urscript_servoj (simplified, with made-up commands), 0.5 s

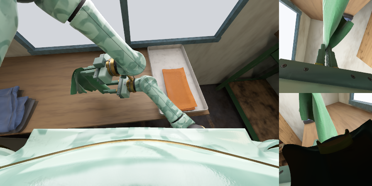R joints 17 -1 -40 92 84 -61 -45, 372 165 923, 6 96 -26, 100 -7 -1, 35. L joints 116 -5 -141 106 158 -141 56, 377 221 1048, 6 96 -28, -100 7 0, 5. Torso joints 372. Base. Head 0 64. Camera 116 0 1387, 44 0 -90, 0 -100 0
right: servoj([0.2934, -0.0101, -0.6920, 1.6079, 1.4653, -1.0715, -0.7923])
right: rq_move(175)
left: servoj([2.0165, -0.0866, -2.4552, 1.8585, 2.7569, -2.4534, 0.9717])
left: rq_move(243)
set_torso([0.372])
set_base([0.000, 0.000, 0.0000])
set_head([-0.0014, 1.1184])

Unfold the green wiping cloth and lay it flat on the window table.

right: servoj([0.2154, 0.0771, -0.6272, 1.7333, 1.5582, -1.0827, -0.8343])
right: rq_move(168)
left: servoj([2.1548, 0.0275, -2.3507, 1.9984, 2.6956, -2.4332, 0.8701])
left: rq_move(246)
set_torso([0.369])
